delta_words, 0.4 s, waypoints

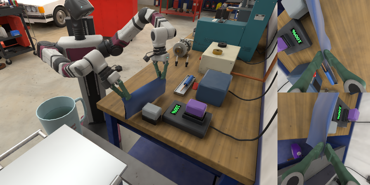R -52 442 567, 62 74 -24, 55 -64 -54, 3. L 122 438 740, 13 97 -20, -71 23 67, 2. Camera 1453, 0 59 81, 100 0 0

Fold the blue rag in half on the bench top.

R left 12 down 9 away 12 tipaway 4 tipleft 4 open 3 L left 13 down 9 away 12 close 2
